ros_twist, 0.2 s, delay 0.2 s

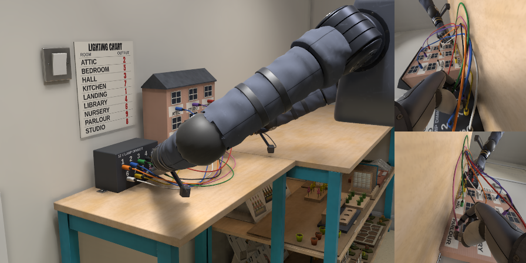R 660 -222 818, 88 11 -46, -6 99 14, 5, tips 15 32 124, 15 61 125, 6 44 74, -10 40 66, -21 39 60. L 641 157 818, 86 -3 -51, -5 99 -14, 4, tips 15 -33 124, 16 -60 125, 6 -43 73, -10 -40 66, -21 -39 59. Base. Camera -183 1057 1199, 57 -79 -21, -81 -58 -1

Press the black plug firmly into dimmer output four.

right_twist: {linear: {x: 0.004, y: 0.002, z: -0.001}, angular: {x: 0.00, y: 0.00, z: 0.00}}
right_gripper: {position: 0.006}
right_thumb: {thumb_x: 0.000, thumb_y: 0.000, thumb_z: 0.000}
right_index: {index_x: 0.000, index_y: 0.000, index_z: 0.000}
right_middle: {middle_x: 0.000, middle_y: 0.000, middle_z: 0.000}
right_ring: {ring_x: 0.000, ring_y: 0.000, ring_z: 0.000}
right_little: {little_x: 0.000, little_y: 0.000, little_z: 0.000}
left_twist: {linear: {x: 0.000, y: 0.002, z: -0.001}, angular: {x: 0.00, y: 0.00, z: 0.00}}
left_gripper: {position: 0.007}
left_thumb: {thumb_x: 0.000, thumb_y: 0.000, thumb_z: 0.000}
left_index: {index_x: -0.002, index_y: -0.007, index_z: 0.004}
left_middle: {middle_x: 0.000, middle_y: 0.000, middle_z: 0.000}
left_ring: {ring_x: 0.000, ring_y: 0.000, ring_z: -0.006}
left_little: {little_x: -0.001, little_y: -0.006, little_z: 0.001}
cmd_vel: {linear: {x: 0.000, y: 0.000}, angular: {z: 0.00}}
